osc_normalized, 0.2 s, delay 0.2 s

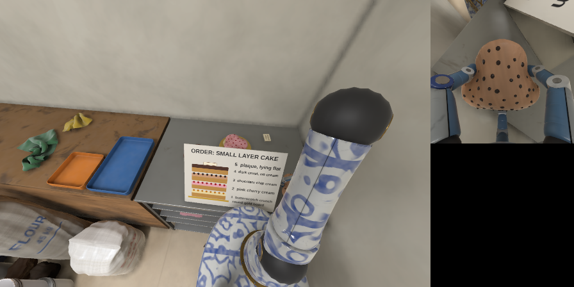R 339 -177 78, 1 3 -100, 95 32 1, 85, tips 0 -54 147, 42 25 147, -43 25 146. Base. Camera 16 159 752, 63 7 -77, 11 -99 0

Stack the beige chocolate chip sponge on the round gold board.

[0.079, -0.006, 0.054, 0.000, 0.000, 0.000, 0.01, 0.000, 0.000, 0.000, 0.000, 0.000, 0.000, 0.000, 0.000, 0.000, 0.000, 0.000, 0.000]
